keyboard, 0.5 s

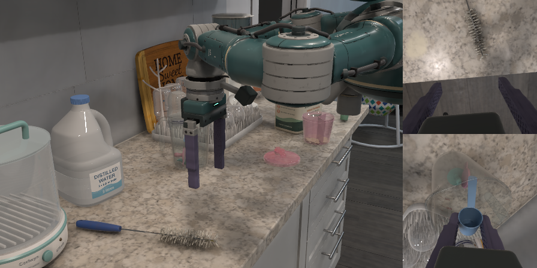R -34 364 1176, -36 88 31, -93 -34 -12, 29. L 1 327 706, 0 100 0, 51 0 86, 80. Camera 520, -1 34 94, 100 3 0

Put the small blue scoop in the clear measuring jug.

R> z13
